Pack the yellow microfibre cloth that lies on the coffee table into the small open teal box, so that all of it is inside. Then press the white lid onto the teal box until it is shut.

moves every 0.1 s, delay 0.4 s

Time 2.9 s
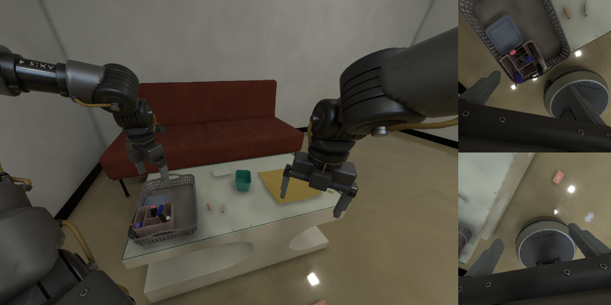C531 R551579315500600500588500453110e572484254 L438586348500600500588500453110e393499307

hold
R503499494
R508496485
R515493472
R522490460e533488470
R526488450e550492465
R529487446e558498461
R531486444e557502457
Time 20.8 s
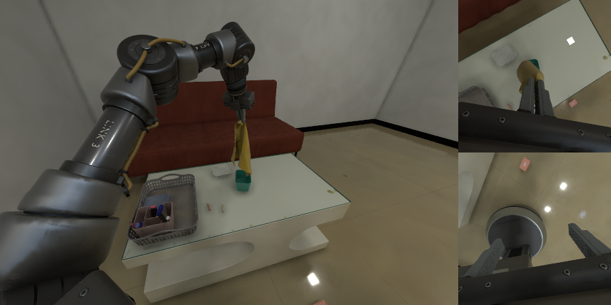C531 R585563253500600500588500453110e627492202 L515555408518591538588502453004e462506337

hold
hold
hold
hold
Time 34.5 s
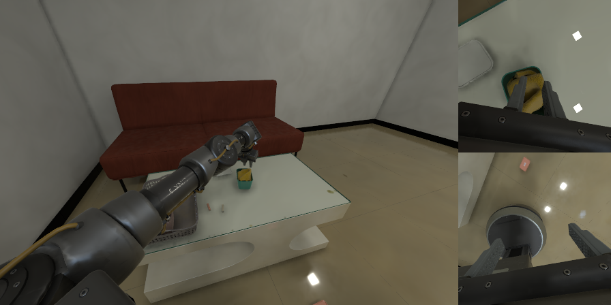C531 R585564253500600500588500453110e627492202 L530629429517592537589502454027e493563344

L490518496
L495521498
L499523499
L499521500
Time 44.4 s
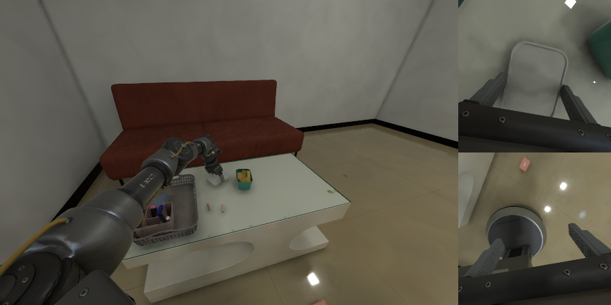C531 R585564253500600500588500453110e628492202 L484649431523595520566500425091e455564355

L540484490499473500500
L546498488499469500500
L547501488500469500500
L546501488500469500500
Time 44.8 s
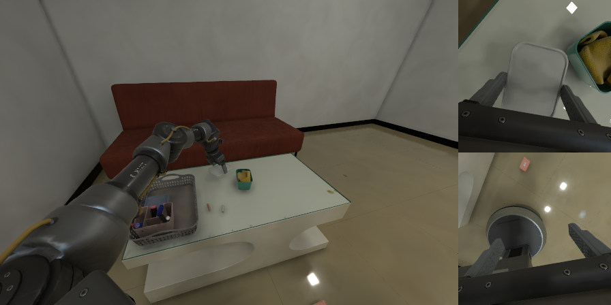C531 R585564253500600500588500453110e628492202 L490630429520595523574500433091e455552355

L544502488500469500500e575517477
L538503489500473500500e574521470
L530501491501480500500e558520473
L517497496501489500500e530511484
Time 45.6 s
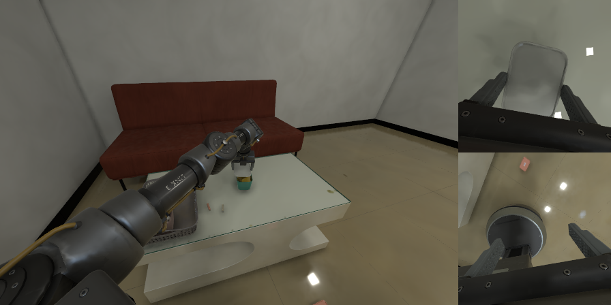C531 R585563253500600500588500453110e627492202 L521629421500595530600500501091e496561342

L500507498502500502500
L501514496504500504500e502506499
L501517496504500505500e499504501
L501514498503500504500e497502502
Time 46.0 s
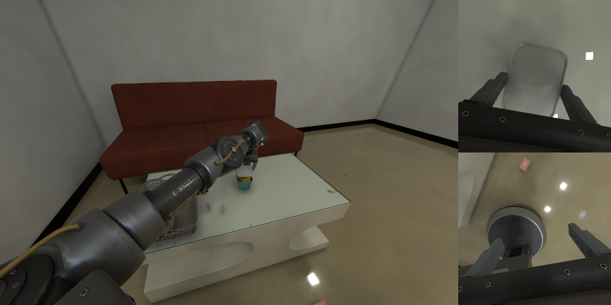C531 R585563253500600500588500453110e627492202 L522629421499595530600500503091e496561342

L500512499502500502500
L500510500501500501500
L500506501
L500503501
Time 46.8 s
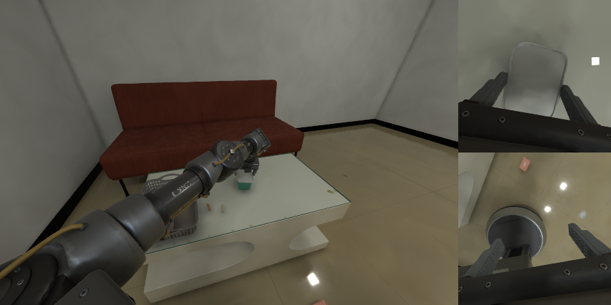C531 R585563253500600500588500453110e627492202 L523637420493593535600506503091e497565342

L500506501496500495500
L500507500497500496500
L500505500498500498500
hold
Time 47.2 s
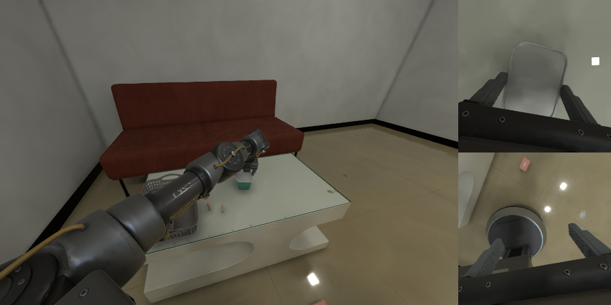C531 R585563253500600500588500453110e627492202 L521638421495594534600504503091e496566342

hold
hold
L500508500
L500511500
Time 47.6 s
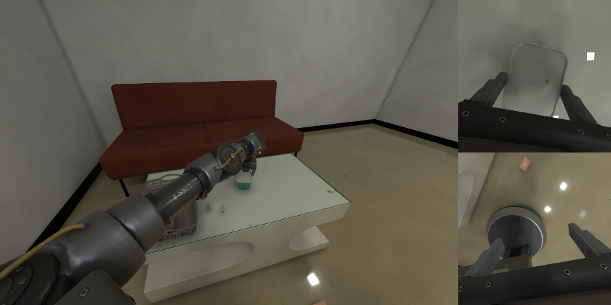C531 R585563253500600500588500453110e627492203 L521639421499595530600500503091e495567343

L500514500
L500517500
L500520500
L500523500
L500524500
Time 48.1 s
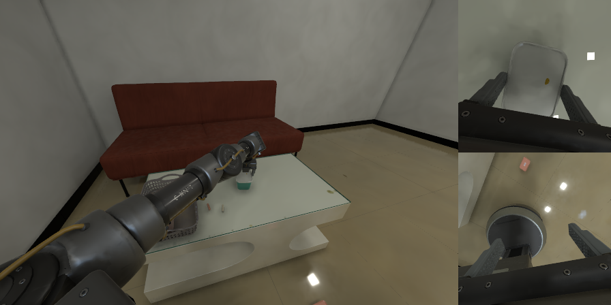C531 R585564253500600500588500453110e628492203 L522639422499595531600500503091e495567343

hold
hold
L499515500
L499507500498500500519
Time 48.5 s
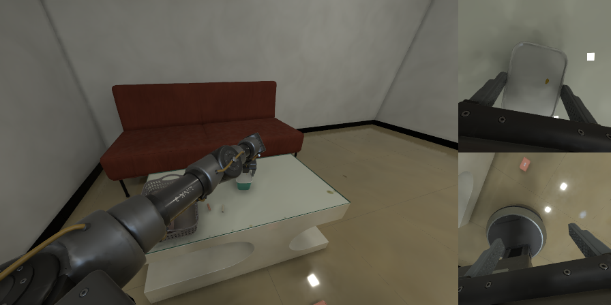C531 R585564253500600501588500453110e628492204 L522639422499595531600500503091e496568344

L499506500
L499505499
hold
L500495500
L501487500
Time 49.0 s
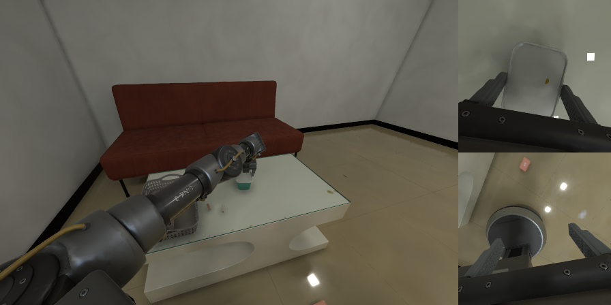C531 R585563253500600500588500453110e627492203 L522639421499595531600500503093e495567343

L501477500
L498467495e484465508
L494461489
L491457481
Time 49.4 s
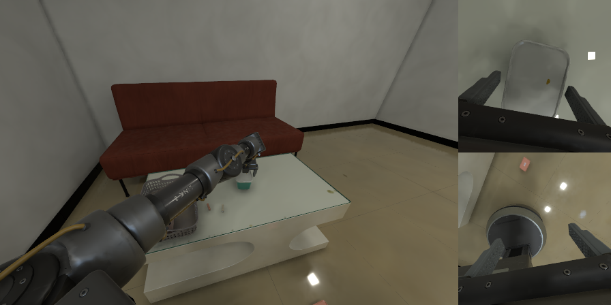C531 R585563253500600500588500453110e627492202 L521640421499595530600500504110e495566343

L488458473
L488462472
L489470476
L492482484
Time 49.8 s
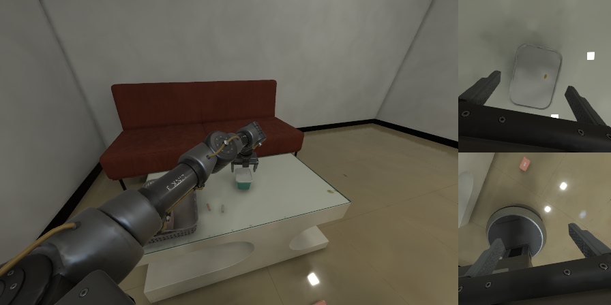C531 R585563253500600500588500453110e627492202 L520627418499595530600500504110e484551348

L496493492
hold
hold
hold
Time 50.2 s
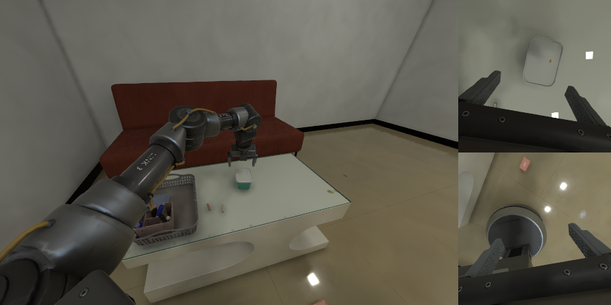C531 R585563253500600500588500453110e627492202 L516612408499595531600500503110e469539351

hold
hold
hold
hold
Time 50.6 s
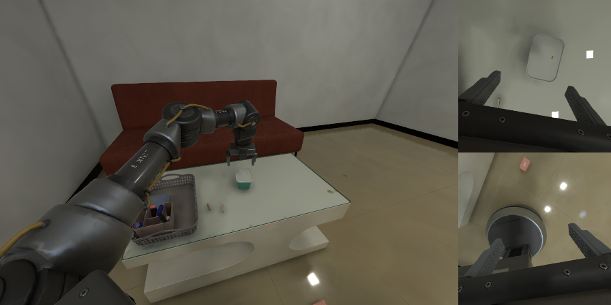C531 R585563253500600500588500453110e627492202 L515612407499595530600500503110e469539351

hold
hold
hold
hold
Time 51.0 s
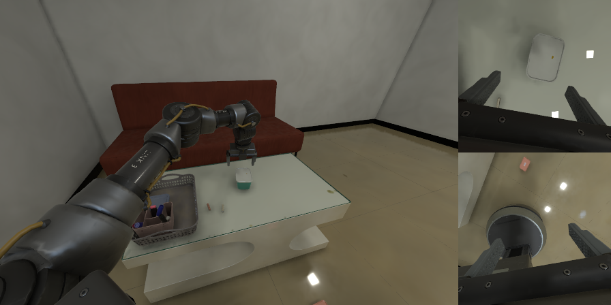C531 R585563253500600500588500453110e627492202 L515612407499595530600500503110e469539351

hold
hold
hold
hold
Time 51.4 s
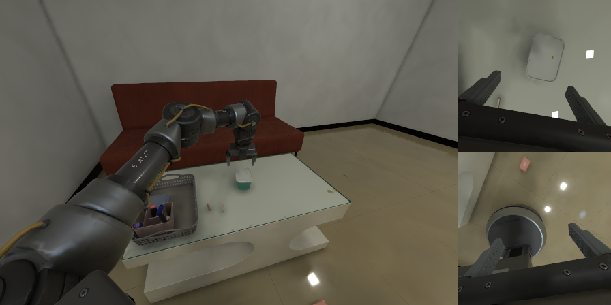C531 R585563253500600500588500453110e627492202 L515612407499595530600500503110e469539351

done
